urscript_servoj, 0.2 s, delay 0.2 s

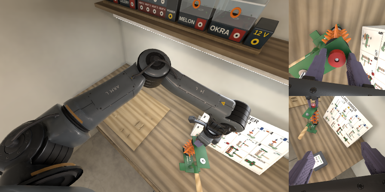R joints 145 64 -132 81 -64 54 -150, 542 -398 553, 30 66 -69, 94 -10 32, 94. L joints 99 14 -113 81 -71 12 78, 536 77 228, 0 0 -100, 98 19 0, 42. Torso joints 675. Base. Camera 200 63 841, 32 52 -79, 85 -53 0
servoj([2.5229, 1.1256, -2.2951, 1.4123, -1.1191, 0.9492, -2.6226]) # right
rq_move(0) # right
servoj([1.7259, 0.2390, -1.9663, 1.4130, -1.2403, 0.2030, 1.3673]) # left
rq_move(141) # left
set_torso([0.675])
set_base([0.000, 0.000, 0.0000])

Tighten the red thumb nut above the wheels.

servoj([1.7221, 0.2394, -1.9629, 1.4107, -1.2434, 0.2007, 2.2549]) # left
